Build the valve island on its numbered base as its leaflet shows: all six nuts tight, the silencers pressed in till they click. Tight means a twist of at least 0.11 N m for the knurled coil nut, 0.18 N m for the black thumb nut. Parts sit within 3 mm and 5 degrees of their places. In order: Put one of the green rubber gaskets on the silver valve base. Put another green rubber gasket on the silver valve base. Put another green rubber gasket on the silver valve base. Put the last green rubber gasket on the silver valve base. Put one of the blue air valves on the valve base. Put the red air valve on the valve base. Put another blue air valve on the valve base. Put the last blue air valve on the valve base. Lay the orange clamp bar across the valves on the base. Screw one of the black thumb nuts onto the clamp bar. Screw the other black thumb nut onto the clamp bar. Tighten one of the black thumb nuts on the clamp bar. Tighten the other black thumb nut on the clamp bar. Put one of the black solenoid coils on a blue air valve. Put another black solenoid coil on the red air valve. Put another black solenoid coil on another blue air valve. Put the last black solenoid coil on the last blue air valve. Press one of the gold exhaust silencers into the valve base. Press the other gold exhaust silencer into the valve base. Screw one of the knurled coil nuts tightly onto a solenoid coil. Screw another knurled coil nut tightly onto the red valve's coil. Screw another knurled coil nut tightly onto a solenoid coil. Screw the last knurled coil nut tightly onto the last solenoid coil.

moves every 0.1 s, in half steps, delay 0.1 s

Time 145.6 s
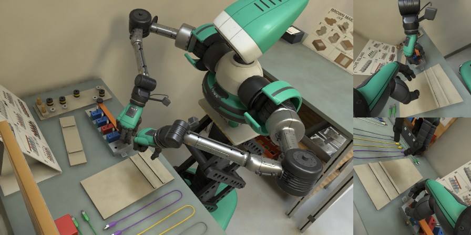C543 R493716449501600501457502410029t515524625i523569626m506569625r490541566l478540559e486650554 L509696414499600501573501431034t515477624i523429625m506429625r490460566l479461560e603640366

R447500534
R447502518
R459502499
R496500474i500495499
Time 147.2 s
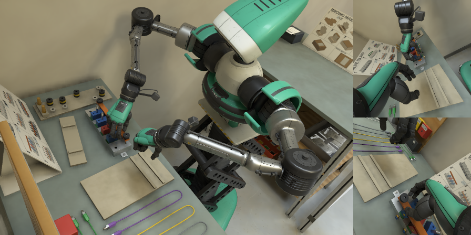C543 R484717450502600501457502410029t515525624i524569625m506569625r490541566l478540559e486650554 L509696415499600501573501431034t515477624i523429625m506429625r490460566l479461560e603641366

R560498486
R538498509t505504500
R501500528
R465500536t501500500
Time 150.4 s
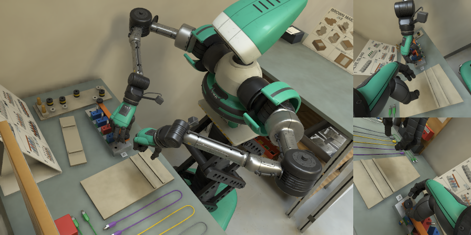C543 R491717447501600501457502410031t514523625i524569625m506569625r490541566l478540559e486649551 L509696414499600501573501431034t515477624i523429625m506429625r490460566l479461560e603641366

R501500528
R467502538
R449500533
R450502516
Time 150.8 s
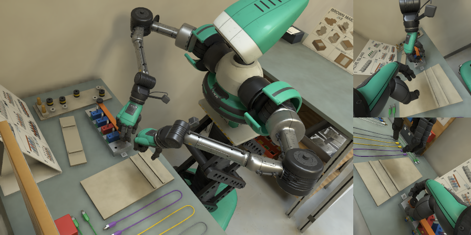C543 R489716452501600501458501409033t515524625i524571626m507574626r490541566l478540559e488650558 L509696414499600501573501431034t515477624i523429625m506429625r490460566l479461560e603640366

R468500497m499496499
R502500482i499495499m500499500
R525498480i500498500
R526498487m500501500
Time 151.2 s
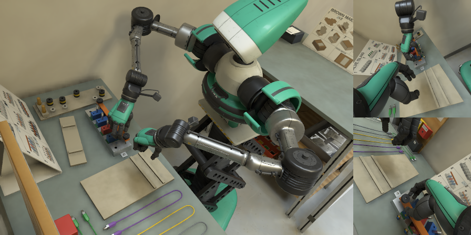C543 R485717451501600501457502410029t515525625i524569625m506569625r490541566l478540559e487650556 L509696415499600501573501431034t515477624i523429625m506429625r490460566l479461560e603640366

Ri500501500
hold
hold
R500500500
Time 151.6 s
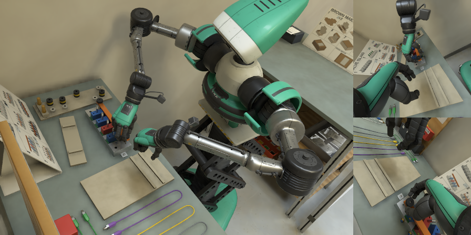C543 R488716450501600501457502410030t515525625i524569625m506570625r490541566l478540559e487650555 L509696414499600501573501431034t515477624i523429625m506429625r490460566l479461560e603640366

hold
hold
hold
R500490500t500498500i500501500m500501500
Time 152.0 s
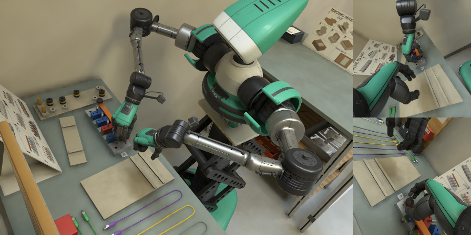C543 R488717450501600501457502410030t515525625i524569625m506570625r490541566l478540559e487650555 L509696414499600501573501431034t515477624i523429625m506429625r490460566l479461560e603640366

R499480501e501486501
R497462505500504500500e504478507
R491454514500510500500
R474458534500522500500
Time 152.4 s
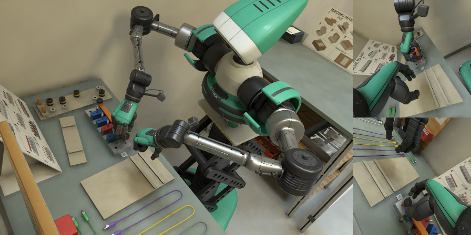C543 R487710451501600501454501411033t515523625i524570625m506571625r490541566l478540559e487646556 L509696414499600501573501431034t515477624i523429625m506429625r490460566l479461560e603640366

R457476557500534500500
R442490576500546500500
R434498586500552500500
R433502590500554500500e531506558
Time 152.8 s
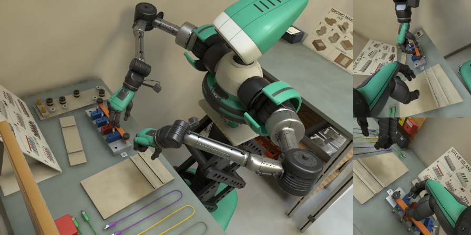C543 R478707463501600501434501425033t515523625i524570625m506571625r490541566l478540559e492648568 L509696414499600501573501431034t515477624i523429625m506429625r490460566l479461560e603640366

R433502590500556500500
R433502590500556500500
R433506590501556499500
R434508586503552500500
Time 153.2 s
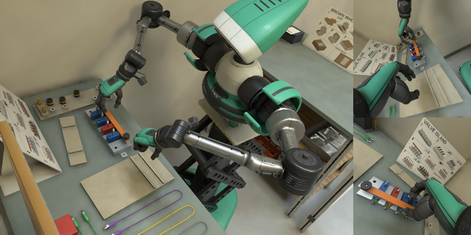C543 R465707481501600500410501455033t515523625i524570625m506571625r490541566l478540559e499650578 L509696414499600501573501431034t515477624i523429625m506429625r490460566l479461560e603640366

R441514577501548501500
R459528556501534501500
R476540533500520500500
R489538512500508500500
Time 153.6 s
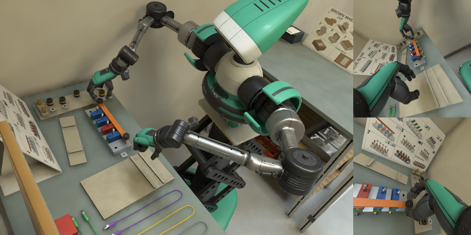C543 R454713495501600500401501484033t515523625i524570625m506571625r490541566l478540559e502652582 L509696414499600501573501431034t515477624i523429625m506429625r490460566l479461560e603640366

R497528503
R500516500
hold
hold
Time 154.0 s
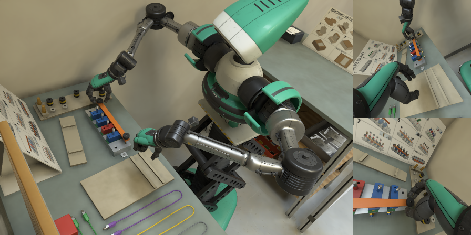C543 R454717496501600500401501485033t515523625i524570625m506571625r490541566l478540559e501653581 L509696414499600501573501431034t515477624i523429625m506429625r490460566l479461560e603640366

hold
hold
R497498524t500504500i500499500m500499500
R492498542t501508498i500497499m500497499r500500498l501500499
R488500513t500503500i500499500m500499500r500500499l501500500
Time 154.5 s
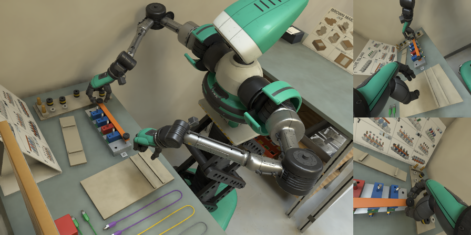C543 R453717500501600500401501485028t515526624i524569625m506570625r490541566l478540559e504653585 L509696414499600501573501431034t515477624i523429625m506429625r490460566l479461560e603640366

R491500465t500498500r500499500e471488467
R505500437r500500501
R522498440
R528498475t504503500
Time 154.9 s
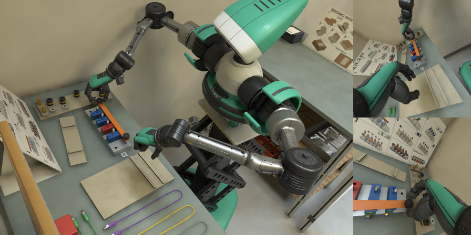C543 R454717492501600500401501485031t514523624i524569625m506569625r490540566l479540559e498652578 L509696414499600501573501431034t515477624i523429625m506429625r490460566l479461560e603640366

R523498517t501501500
R511498552
R499500562
R484502554501502499500m499494499
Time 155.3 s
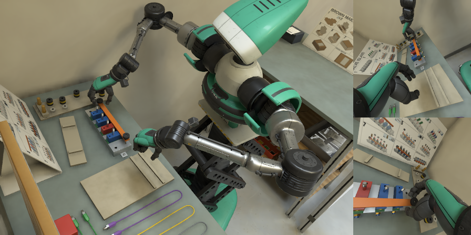C543 R456716496501600499401500485034t515524624i524571625m507575626r490540566l479540559e503653584 L509696414499600501573501431034t515477624i523429625m506429625r490460566l479461560e603640366

R476502533
R477500489i499495500
R483500454
R504500435i500499500m500501500
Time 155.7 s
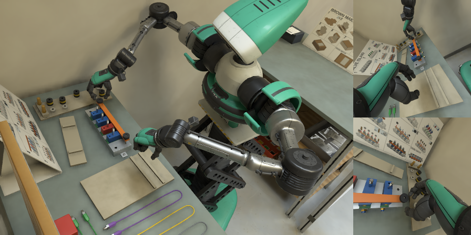C543 R452717498502600500401502486030t515523624i524569626m506569625r490540566l479540559e502653582 L509696415499600501573501431034t515477624i523429625m506429625r490460566l479461560e603640366

R522498443i500501500
R530496476t502504500i500501500
R524500518
R511500549
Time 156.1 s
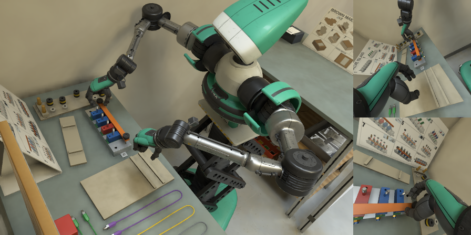C543 R456717492501600500401501486031t515524625i524569626m506571626r490540566l479540559e499652579 L509696414499600501573501431034t515477624i523429625m506429625r490460566l479461560e603640366

R498502561
R486502547m499493499
R479502527501496499500m500495499
R484500503500472500500i499494499m500499500
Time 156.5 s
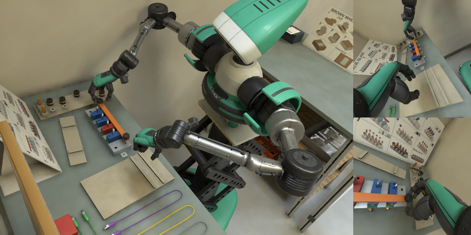C543 R455717500501600500401501485031t515525625i524572626m506569626r490540566l479540559e505654585 L509696414499600501573501431034t515477624i523429625m506429625r490460566l479461560e603640366

R495500491500446500500i500498500
R501498486500430500500m500501500
R504498483500422500500
R504498483499424501500
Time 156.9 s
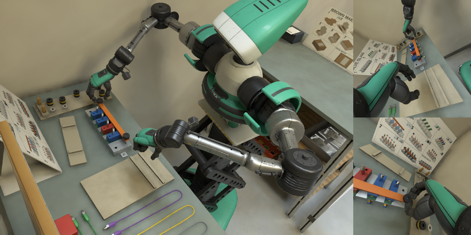C543 R454717498502600501417502444030t515525625i524570626m506569626r490540566l479540559e508654588 L509696414499600501573501431034t515477624i523429625m506429625r490460566l479461560e603640366

R504498486499432501500i500499499
R500498492499456501500
hold
hold
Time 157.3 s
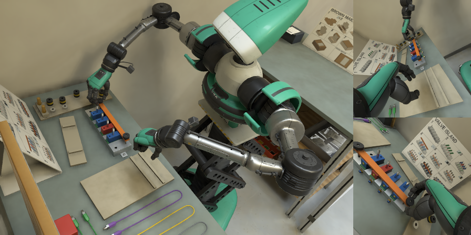C543 R454717496501600501440501420030t515525625i524569625m506569625r490540566l479540559e508655588 L509696414499600501573501431034t515477624i523429625m506429625r490460566l479461560e603640366

hold
hold
R504498499500498500500t500506500i500495500m500495500
R504498499500496500500i500490500
Rt500506500i500493501m500494500
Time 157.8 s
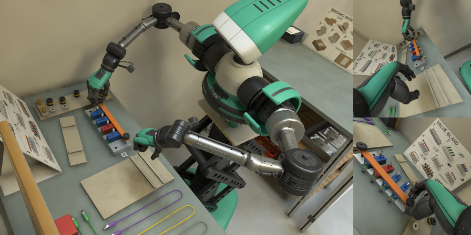C543 R454717496501600500441501419022t515528625i524564626m506566626r490540566l479540559e509655589 L509696414499600501573501431034t515477624i523429625m506429625r490460566l479461560e603640366

Rt500500499i500498500m500499500
R501500501500506500500t501513496i499496498m500494497r500500499l500500499
R501500501500512500500t502526491i498490496m500488495r500500497l500500497
R500500500500518500500t504534485i497485494m499483492
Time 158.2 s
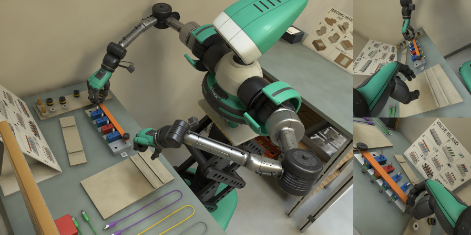C543 R455717496501600500438501421019t515530624i524563625m506565625r490540565l479540558e509655589 L509696414499600501573501431034t515477624i523429625m506429625r490460566l479461560e603640366

R500498500500524500500t504532486r500500497
R500498500500542500500t504532486i497485494m499482492r500500497l501501498e492494494
R497500500500558500500l501501498
R497498500500568500500r500500497l500501498
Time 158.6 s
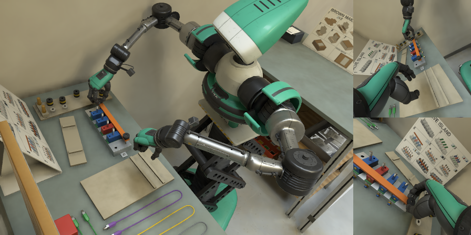C543 R455717496501600500416501445017t515531624i524562625m506565625r490540561l479541555e508654588 L509696414499600501573501431034t515477624i523429625m506429625r490460566l479461560e603640366

R497498500500572500500
R497500500500576500500r500500497l500500498e462488461
R497500500500576500500
R499498501499576499500i498486495r500501498l500501498
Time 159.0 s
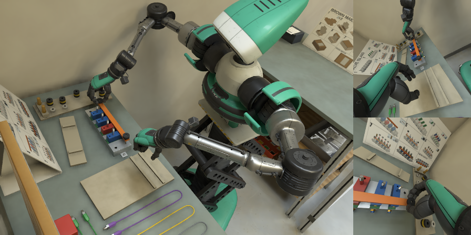C543 R454717495501600500401501488017t514531624i524562625m507565625r490540558l479541553e501652581 L509696414499600501573501431034t515477624i523429625m506429625r490460566l479461560e603640366

R499498501499574499500
R499500501500574497500
R500500500501574499500t506532486r499501499l500500499e461488433
R500500500501574499500
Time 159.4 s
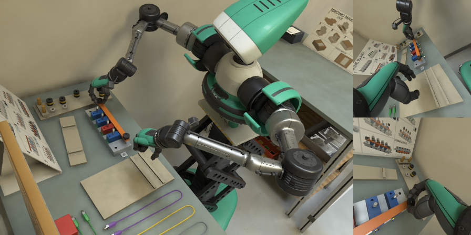C543 R454717495501600499410501544017t511531624i525560624m507566625r490542557l478542551e493651569 L509696414499600501573501431034t515477624i523429625m506429625r490460566l479461560e603640366

R501498501500568500500t509532486
R501500501500552500500t511532486r500501499
R501498501499534499500
R503498503499518499500t514532486m498480491r500501499
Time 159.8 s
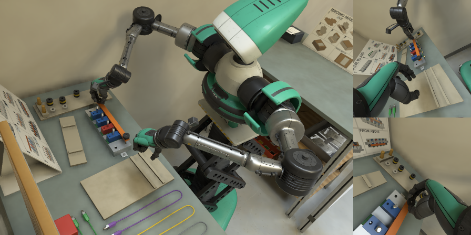C543 R454717495500600499429501571016t509532623i525560624m507566626r490542556l478542551e488651560 L509696414499600501573501431034t515477624i523429625m506429625r490460566l479461560e603640366

hold
hold
hold
R503498500t507517495i498493498m501491497
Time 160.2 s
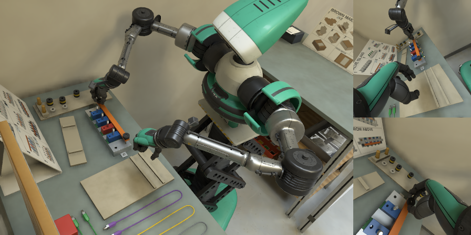C543 R454717495500600499430501572016t511532624i525561625m505565625r490543556l478542551e488651560 L509696414499600501573501431034t515477624i523429625m506429625r490460566l479461560e603640366

Rt499500500i500499500m501500500
R503496500t500499500i500501500m500501500
Rt500499500i500501500m499501500
Rt501498500i500502500m499501500
R500498500500496500500t500498500i500502500m500502500
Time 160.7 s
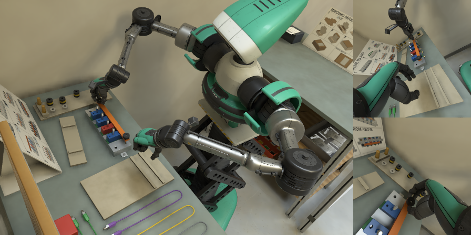C543 R454716495500600499430501572021t510529624i526564625m505568626r490543556l478542551e488651560 L509696414499600501573501431034t515477624i523429625m506429625r490460566l479461560e603640366

R500500500500480500500t502494500i499505499m501505499r500499504l500499503
R501500501500460500500t503495500i498506500m501503499
R501500501501434501500t504497500i498504500m501501499r500498507l501498506e524494557
R501500501501414501500m501498500
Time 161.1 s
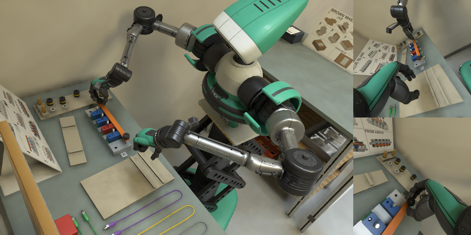C543 R454717495501600500410501544031t514524624i524569625m506571625r490541562l478540556e491650565 L509696414499600501573501431034t515477624i523429625m506429625r490460566l479461560e603640366

R501500501501402501500r500500504l500500503
R503498503500400500500r500500502l500500502
R503498503500400500500r500500502
R501498501500400500500
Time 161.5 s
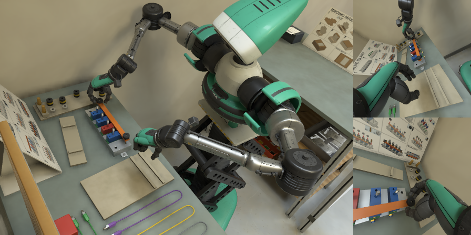C543 R455717496502600501403502476030t514524624i524569625m506569625r490541565l478539558e501653581 L509696414499600501573501431034t515477624i523429625m506429625r490460566l479461560e603640366

R500500503499400501500r500500501l501500501
R500500503499404501500r500500501
R499498501499420501500
R499498501499440501500
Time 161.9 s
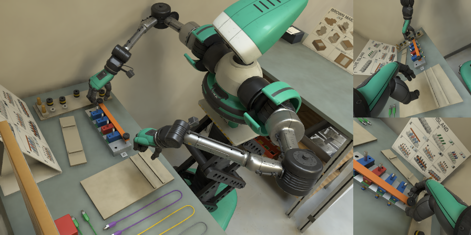C543 R455717496501600502430502428030t514524624i524569625m506569625r490541566l479539559e508654588 L509696414499600501573501431034t515477624i523429625m506429625r490460566l479461560e603640366

R500498500497468500500
R500500500497488500500
hold
hold
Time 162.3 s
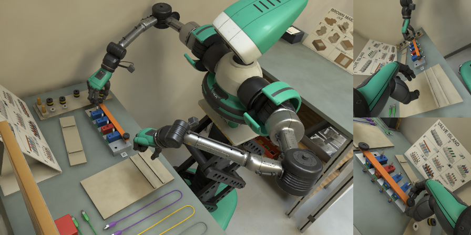C543 R455717496501600501442501419030t514524624i524569625m506569625r490541566l479539559e509655589 L509696414499600501573501431034t515477624i523429625m506429625r490460566l479461560e603640366

Rt501502500i500498500m500497500
Rt501507500i500493500m500492500
Rt501502500i500499500m500499500
Rt501511498i499496499m500495498r500500498l500500499
R500500500t502521493i498493497m499491495r500500497l500500497
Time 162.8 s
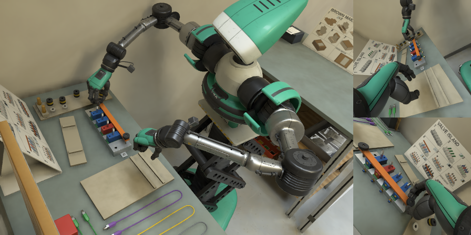C543 R454717496501600500442501419023t515528624i524566625m507566625r490541566l479539559e509655589 L509696414499600501573501431034t515477624i523429625m506429625r490460566l479461560e603640366

Rt502525491i498489497m499488495
Rt502518494i499493498m499491496r500500497l501500497
Rt502521493i499490498m500488496r500500497l501501498
Rt502519494i499491498l501501498
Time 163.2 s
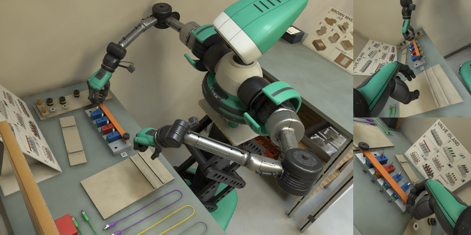C543 R455717496501600500442501419019t515531623i523564624m506565624r490540562l479540555e509655589 L509696414499600501573501431034t515477624i523429625m506429625r490460566l479461560e603640366

R499498499500506500500m500489496r500500497l500500498
R499498499500512500500t502520493l500500498
R500498500500518500500r500501497l500500498
R500498500500526500500t502522492i499492497l500501498
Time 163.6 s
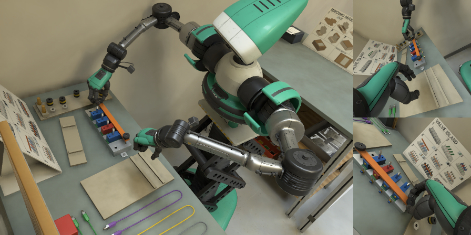C543 R454717496501600500436501423019t515530624i523563625m506565625r490541559l479540553e509655589 L509696414499600501573501431034t515477624i523429625m506429625r490460566l479461560e603640366

R499498499500542500500t503525490i499490496m499488495r500501498e492494494
R497498500500558500500t505528488i499489496m499486494r500501498l500501499
R497498500500568500500t507530487i498489496m499485493l500501499
R497498500500574500500r499501499
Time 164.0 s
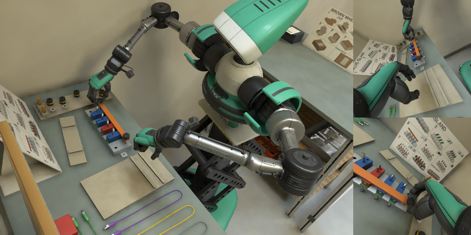C543 R455717496501600500413501450017t510531623i524561624m506566625r490542556l478541551e506654587 L509696414499600501573501431034t515477624i523429625m506429625r490460566l479461560e603640366

R494498500500576500500t510529488m500484493r499501499e462484461
R494500503500576500500
R496498504500576500500
R496498504501578499500
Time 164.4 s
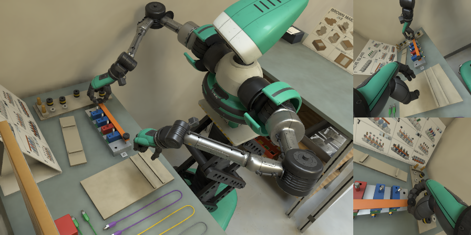C543 R454717495501600499400501499017t511532623i523560624m507567625r490543556l478542551e499651578 L509696414499600501573501431034t515477624i523429625m506429625r490460566l479461560e603640366

R496500504501578499500t511529488i498492497m498482493
R497500505501576499500
R500500506501574499500
R500500506501570499500
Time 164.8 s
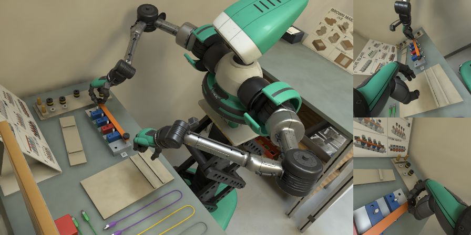C543 R453717494500600498416501554016t512532623i523559623m506567626r490543556l478542551e491651566 L509696414499600501573501431034t515477624i523429625m506429625r490460566l479461560e603640366

R501500507501556499500t513529487m499480491e481496455
R504500507501538499500t507529487i499491497m499476490
R508498509503520497500t498522490i499492497m499480492
Rt495511495
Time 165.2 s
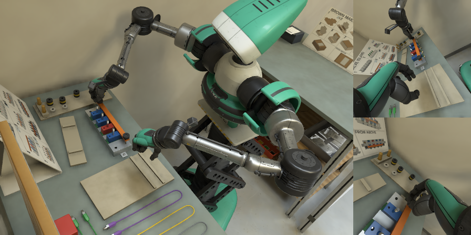C543 R452717495499600499430500572000t525551617i523557623m506561624r490543556l478542551e488650559 L508696415499600501573501431034t515477624i523429625m506429625r490460566l479461560e603640366

Rt495510496i498489497m499484493
Rt494509496i499490497
R515502502500500497500t496508497m499485494
R515500502t494500500i500494497m500490495r500499502l500499501
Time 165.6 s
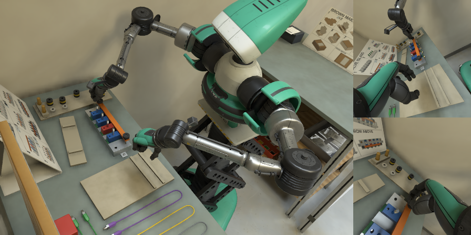C543 R452716495499600499430500572000t525552617i523559624m506562625r490543556l478542551e488650559 L508696414499600501573501431034t515477624i523429625m506429625r490460566l479461560e603640366

Rt491485506i500503500m500500499r500498506l501499503
R514500501t490474507i500510501m500506500r501497507l501498507
Rt489470507i500509501m500507500r500499507l500499504
Rt487467507m500507500
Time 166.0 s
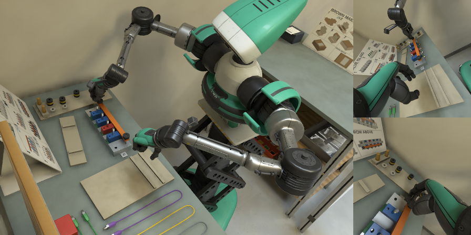C543 R452715495499600498431501572010t524542620i523567625m506567625r490540563l479540556e488650559 L509696414499600501573501431034t515477624i523429625m506429625r490460566l479461560e603640366

R511508503502496496500t486470504m500503500r500501503l500500502
R503502503501480499500t494489501r500500502
R501500501501458499500t501503500m500499500
R501500501500432500500t504508500l500500501
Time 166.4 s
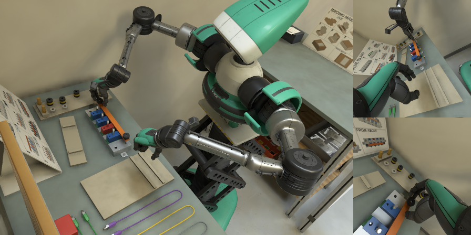C543 R454716495501600500421501562038t511517625i524569625m506570625r490540566l478540558e489650562 L509696414499600501573501431034t515477624i523429625m506429625r490460566l479461560e603640366

R501500501500414500500t504507500
R503500503501404501500t502504500e546504585
R503500503501400501500
R503500503500400500500l501499501
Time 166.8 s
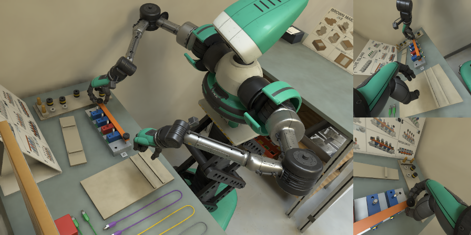C543 R454717496501600501400501494030t515524625i524569625m506570625r490540566l478540559e498651577 L509696414499600501573501431034t515477624i523429625m506429625r490460566l479461560e603640366

R501500501500400500500
R501500501499400501500
R501500501499404501500
R500498503497420500500
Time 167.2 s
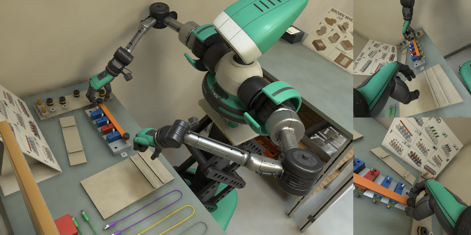C543 R455717496501600502422502438030t515524625i524569625m506570625r490540566l479539560e507654587 L509696414499600501573501431034t515477624i523429625m506429625r490460566l479461560e603640366

R499496501497440500500
R499498501497468500500
hold
R501500499500498500500
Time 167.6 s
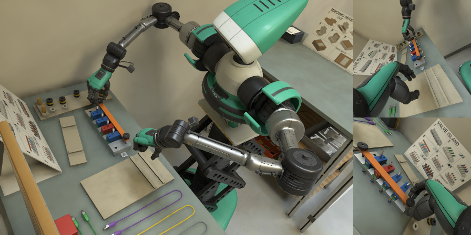C543 R454717496501600501441501419030t515524625i524569625m506570625r490540566l479539560e508654589 L509696414499600501573501431034t515477624i523429625m506429625r490460566l479461560e603640366

hold
hold
Rt500504500i500497500m500498500
Rt500506500i500495500m500492500
Rt500506500i500495500m500490500
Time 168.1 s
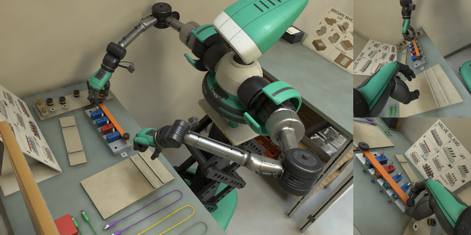C543 R454717496501600501442501419025t515527625i524566625m506567625r490540566l479539560e508654588 L509696414499600501573501431034t515477624i523429625m506429625r490460566l479461560e603640366

Rt500506500i500495500m500495500
Rt500500499i500495500m500501499
Rt500509498i500497499m500495498r500500499
Rt502522493i499492497m499488496r500500497l500500498
